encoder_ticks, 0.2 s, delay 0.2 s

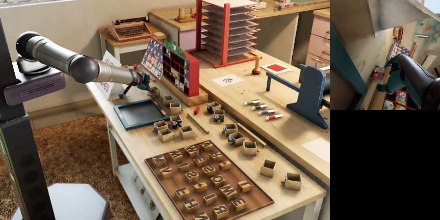R joints 82 93 61 105 -56 6 -111, 561 -138 43, 75 -19 -64, 24 97 -1, 38, tips 15 10 125, 15 83 125, 7 44 75, -10 40 66, -21 40 59. Torso joints 756. Base. Camera -401 -1379 788, 57 67 -49, 75 -66 -3
2986,3103,2746,3241,1411,2112,784,38,15,10,125,15,83,125,7,44,75,-10,40,66,-21,40,59,756,0,0,2048

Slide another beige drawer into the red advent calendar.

2983,3127,2737,3227,1402,2108,773,38,15,11,125,15,83,125,6,43,75,-10,40,66,-21,40,59,756,0,0,2048
